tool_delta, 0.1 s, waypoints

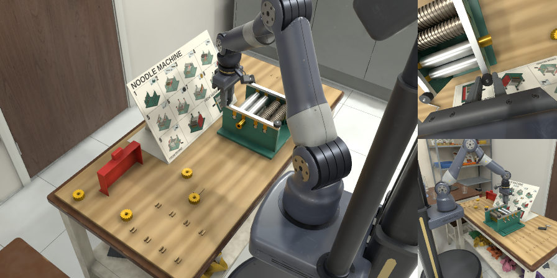R 71 888 1128, 0 100 0, -61 0 -79, 24. Base. Camera 1791, 1 69 73, 100 -1 0

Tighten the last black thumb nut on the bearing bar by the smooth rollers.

R500500500500500530476 B500501500
